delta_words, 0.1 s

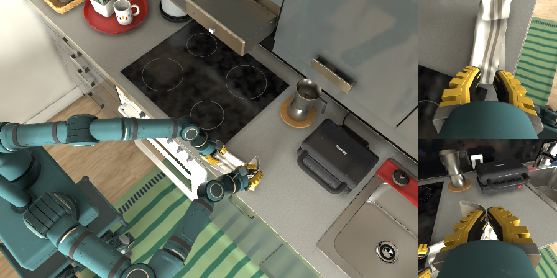R 202 1180 463, 81 34 47, 53 -11 -84, 1. L 77 1275 570, 57 81 -15, -55 24 -80, 25. Camera 2226, 3 89 45, 100 -3 0

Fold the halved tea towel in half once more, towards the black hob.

R right 5 up 1 near 2 tipaway 1 open 2 L left 4 down 3 near 7 tipnear 4 ccw 6 tipleft 4 close 2
